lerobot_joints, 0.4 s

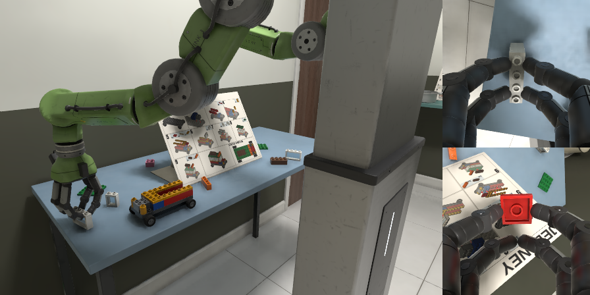R joints -3 -39 85 59 70 -114 -28, 462 -45 283, 15 54 -83, 24 79 56, 27, tips 19 -20 146, 18 22 146, -18 9 142, -18 -7 142. L joints 27 -12 33 64 148 102 -136, 403 362 46, 1 1 -100, 22 -98 0, 9, tips 18 13 145, 18 -12 145, -18 -12 145, -18 13 145. Torso joints 834. Base. Camera -284 539 413, 69 -66 -31, -69 -72 0
{"right_j1.pos": -2.7, "right_j2.pos": -38.9, "right_j3.pos": 84.8, "right_j4.pos": 59.2, "right_j5.pos": 69.6, "right_j6.pos": -113.5, "right_j7.pos": -28.3, "right_grip.pos": 21, "right_thumb_x.pos": 18.6, "right_thumb_y.pos": -20.3, "right_thumb_z.pos": 146.1, "right_index_x.pos": 18.4, "right_index_y.pos": 22.4, "right_index_z.pos": 146.0, "right_middle_x.pos": -18.4, "right_middle_y.pos": 8.8, "right_middle_z.pos": 142.5, "right_ring_x.pos": -18.4, "right_ring_y.pos": -7.0, "right_ring_z.pos": 142.2, "left_j1.pos": 26.9, "left_j2.pos": -11.9, "left_j3.pos": 32.5, "left_j4.pos": 64.4, "left_j5.pos": 148.2, "left_j6.pos": 101.9, "left_j7.pos": -135.8, "left_grip.pos": 7, "left_thumb_x.pos": 18.4, "left_thumb_y.pos": 13.0, "left_thumb_z.pos": 145.2, "left_index_x.pos": 18.4, "left_index_y.pos": -12.5, "left_index_z.pos": 144.8, "left_middle_x.pos": -18.4, "left_middle_y.pos": -12.3, "left_middle_z.pos": 145.0, "left_ring_x.pos": -18.4, "left_ring_y.pos": 12.9, "left_ring_z.pos": 144.8, "t1.pos": 833.5, "forward.pos": 0.0, "left.pos": 0.0, "turn_left.pos": 0.0}

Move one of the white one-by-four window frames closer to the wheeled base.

{"right_j1.pos": 0.7, "right_j2.pos": -43.9, "right_j3.pos": 82.8, "right_j4.pos": 60.7, "right_j5.pos": 74.8, "right_j6.pos": -105.5, "right_j7.pos": -24.8, "right_grip.pos": 9, "right_thumb_x.pos": 18.6, "right_thumb_y.pos": -11.7, "right_thumb_z.pos": 143.6, "right_index_x.pos": 18.4, "right_index_y.pos": 8.4, "right_index_z.pos": 141.6, "right_middle_x.pos": -18.4, "right_middle_y.pos": 9.1, "right_middle_z.pos": 142.0, "right_ring_x.pos": -18.4, "right_ring_y.pos": -7.5, "right_ring_z.pos": 142.1, "left_j1.pos": 26.9, "left_j2.pos": -11.0, "left_j3.pos": 31.3, "left_j4.pos": 63.3, "left_j5.pos": 148.9, "left_j6.pos": 100.1, "left_j7.pos": -134.9, "left_grip.pos": 0, "left_thumb_x.pos": 18.4, "left_thumb_y.pos": -4.2, "left_thumb_z.pos": 137.1, "left_index_x.pos": 18.4, "left_index_y.pos": 15.0, "left_index_z.pos": 130.3, "left_middle_x.pos": -18.4, "left_middle_y.pos": 16.7, "left_middle_z.pos": 128.1, "left_ring_x.pos": -18.4, "left_ring_y.pos": -16.0, "left_ring_z.pos": 127.9, "t1.pos": 833.5, "forward.pos": -0.1, "left.pos": 0.0, "turn_left.pos": 0.0}
